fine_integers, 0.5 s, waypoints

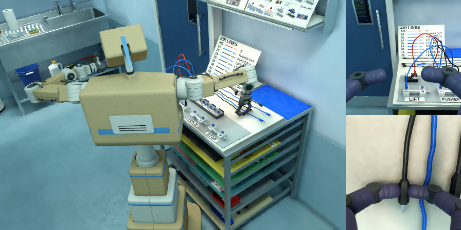R 390 -540 11, 11 8 -99, 61 -79 1, 7, tips 0 -11 128, 0 12 129. L 476 204 375, 64 -76 -9, -76 -64 1, 40, tips 0 29 130, 0 -28 130. Base. Camera -1179 -370 1157, 80 14 -58, 9 -99 -10
39007,-53954,1101,-29291,-9997,-2069,670,0,-1105,12835,0,1225,12885,47560,20367,37485,17910,-8259,16320,4043,0,2887,13004,0,-2815,13031,0,0,0

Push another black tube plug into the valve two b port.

39444,-53581,6040,-29183,-10034,-2225,0,0,-313,12466,0,-166,12244,47603,20311,37477,17912,-8256,16316,4032,0,2906,13002,0,-2820,13026,0,-9,1
